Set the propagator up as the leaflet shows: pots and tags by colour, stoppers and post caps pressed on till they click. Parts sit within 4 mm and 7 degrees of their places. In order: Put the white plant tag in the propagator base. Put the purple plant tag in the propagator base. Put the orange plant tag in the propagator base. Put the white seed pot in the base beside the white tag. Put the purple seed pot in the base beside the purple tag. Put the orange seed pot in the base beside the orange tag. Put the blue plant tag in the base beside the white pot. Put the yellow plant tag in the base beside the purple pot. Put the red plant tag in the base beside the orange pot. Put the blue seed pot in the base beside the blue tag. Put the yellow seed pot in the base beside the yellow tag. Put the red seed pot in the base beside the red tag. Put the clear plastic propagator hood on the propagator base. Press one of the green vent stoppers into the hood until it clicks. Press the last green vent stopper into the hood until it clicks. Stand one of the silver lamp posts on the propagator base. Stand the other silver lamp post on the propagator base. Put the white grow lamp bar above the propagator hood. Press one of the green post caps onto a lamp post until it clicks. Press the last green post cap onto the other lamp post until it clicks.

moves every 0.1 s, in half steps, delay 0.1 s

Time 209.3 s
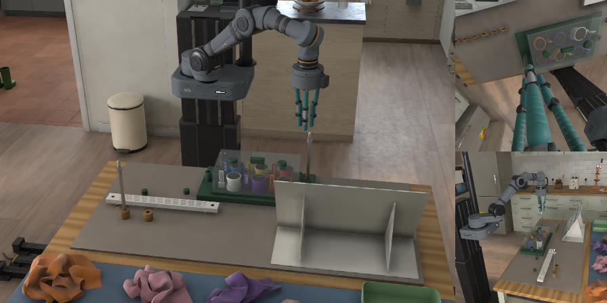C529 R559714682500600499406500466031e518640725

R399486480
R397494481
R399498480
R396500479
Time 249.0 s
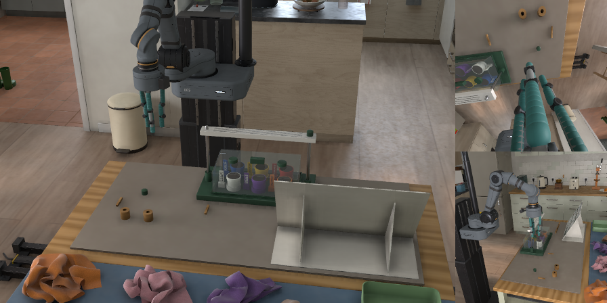C529 R435717687501600500410501457038e445620741

R458576499501504502500
R464586499498504501500
R470594501498506501500
R477598502498506501500
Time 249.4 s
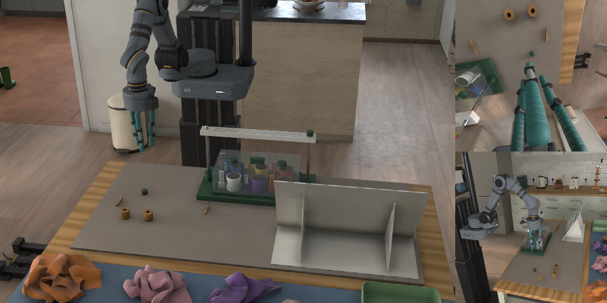C529 R426735687500600501408501460038e439625734

R485600500498506501500
R490598498498506501500
R493594499498506501500
R497578499
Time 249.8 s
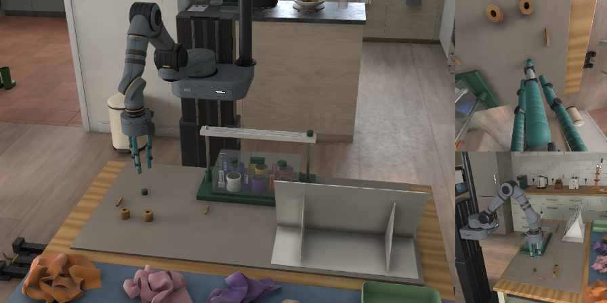C529 R423757688500600501407501464038e433635722

R500558500498502501500
R502538499498502501500
R500524500
R500514500
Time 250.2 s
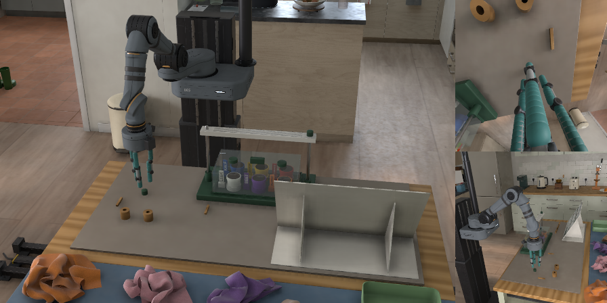C529 R422769688500600501406500466038e431643715

R500508500
hold
hold
hold
R503504507
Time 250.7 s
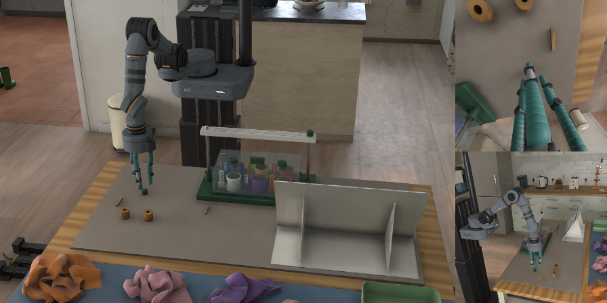C529 R422771688500600500406500466038e431645714

R504510514
R503522512
R502532504
R500534500
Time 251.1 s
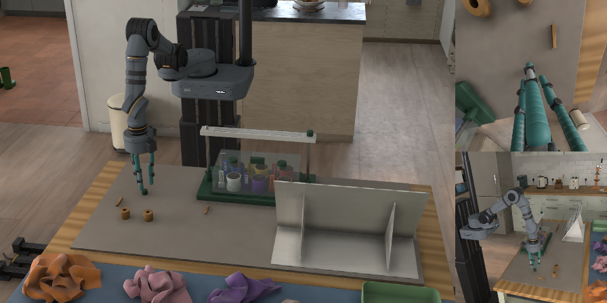C529 R423773690500600500406500466038e430646713

R499528498
R500520500
R500514500
R500508500
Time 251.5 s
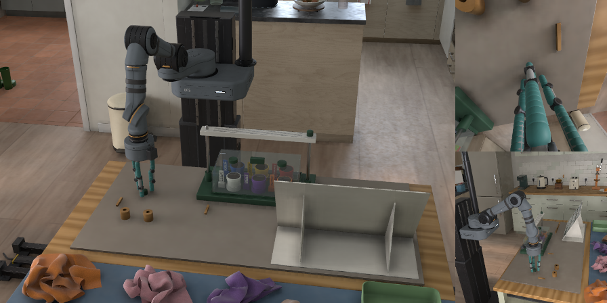C529 R423779689500600500406500466038e430651710

R500504500
R500502500
hold
hold
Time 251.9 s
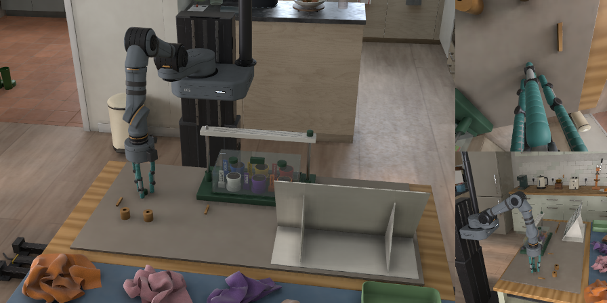C529 R423781689500600500406500466038e429652710

R500500500500500500476
hold
hold
hold
hold
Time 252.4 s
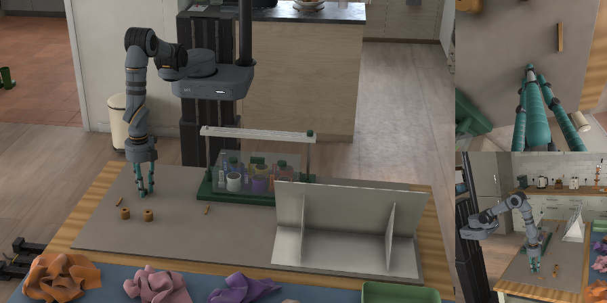C529 R423781689500600500406500466027e429652710

hold
hold
hold
hold
R500500500500500500504
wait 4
R500484500
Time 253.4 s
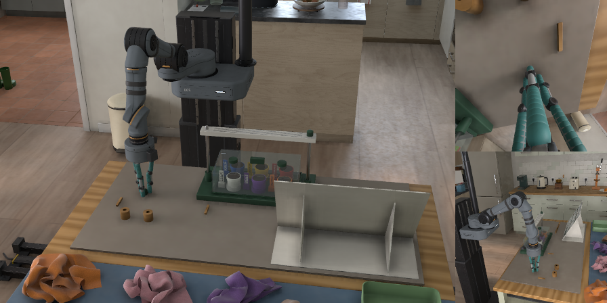C529 R423781689500600500406500466021e429652710

R500464500
R505442502
R510424502
R517412503
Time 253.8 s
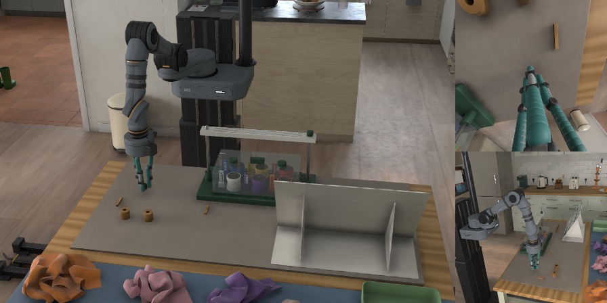C529 R423773689500600500406500466021e431646713

R524406505
R536406508
R546410510
R556416512
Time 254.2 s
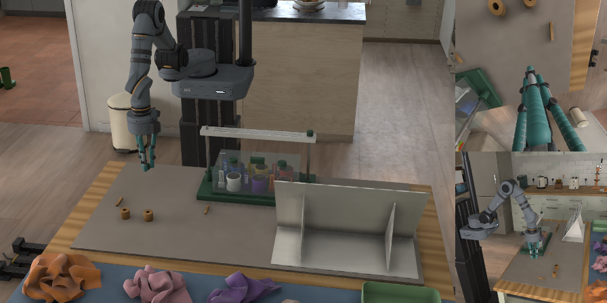C529 R428753690500600499406500466021e437631725

R565424512
R575432515
R581438514
R586444516
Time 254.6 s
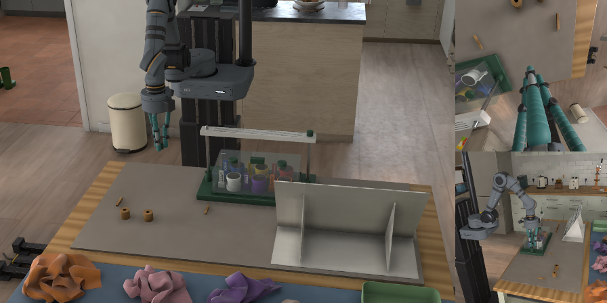C529 R442736693500600499406499466021e447622737

R589448517
R589450517
R589452517
R584456517
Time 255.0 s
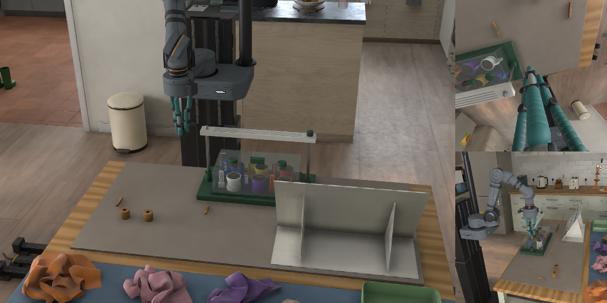C529 R461724697499600499406499466021e457618746

R577464516
R560480510
R538496507
R519508503
